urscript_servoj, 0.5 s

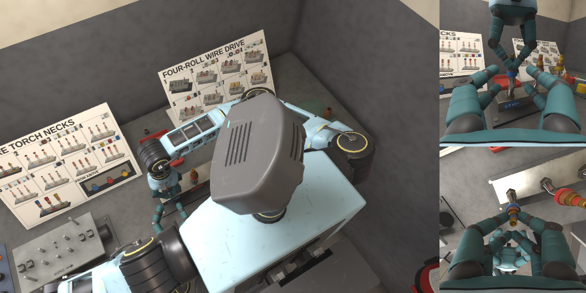R joints 73 -7 -90 87 -107 91 19, 338 132 145, -1 0 -100, -28 -96 0, 10, tips 18 -12 129, 19 14 131, -19 3 131, -19 -7 130. L joints 29 55 -121 111 -101 -91 -141, 290 151 120, 90 -38 22, -39 -92 0, 42, tips 19 29 131, 19 -30 132, -19 -29 131, -19 29 131. Torso joints 781. Base. Camera -88 165 1079, 45 -23 -86, -49 -87 -2
servoj([1.2766, -0.1203, -1.5653, 1.5114, -1.8617, 1.5894, 0.3373]) # right
rq_move(232) # right
set_thumb([0.018, -0.012, 0.129]) # right
set_index([0.019, 0.014, 0.131]) # right
set_middle([-0.019, 0.003, 0.131]) # right
set_ring([-0.019, -0.007, 0.130]) # right
servoj([0.5077, 0.9636, -2.1047, 1.9419, -1.7671, -1.5960, -2.4534]) # left
rq_move(159) # left
set_thumb([0.019, 0.029, 0.131]) # left
set_index([0.019, -0.030, 0.132]) # left
set_middle([-0.019, -0.029, 0.131]) # left
set_ring([-0.019, 0.029, 0.131]) # left
set_torso([0.781])
set_base([0.000, 0.000, 0.0000])

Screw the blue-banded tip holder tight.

servoj([1.2173, -0.1609, -1.5064, 1.4400, -1.9346, 1.6342, 0.9665]) # right
rq_move(255) # right
set_thumb([0.018, 0.005, 0.121]) # right
set_index([0.019, -0.016, 0.113]) # right
set_middle([-0.019, -0.026, 0.111]) # right
set_ring([-0.019, 0.020, 0.112]) # right
servoj([0.5071, 0.9614, -2.1043, 1.9375, -1.7663, -1.5966, -2.4512]) # left
set_index([0.019, -0.029, 0.131]) # left
set_middle([-0.019, -0.028, 0.131]) # left
set_torso([0.782])
set_base([0.000, 0.000, -0.0002])
